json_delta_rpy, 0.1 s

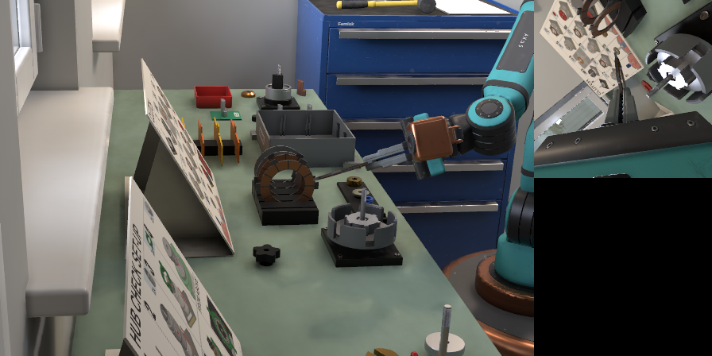R 483 484 156, 94 13 -32, -35 34 -87, 3. Base. Camera 531 2014 676, 8 -94 -34, -99 -10 3

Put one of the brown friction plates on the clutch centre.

{"arm": {"position": {"x": -9.2, "y": 6.9, "z": -5.1}, "rotation": {"roll": -4.7, "pitch": -1.8, "yaw": 2.3}, "grip": 0.00}}
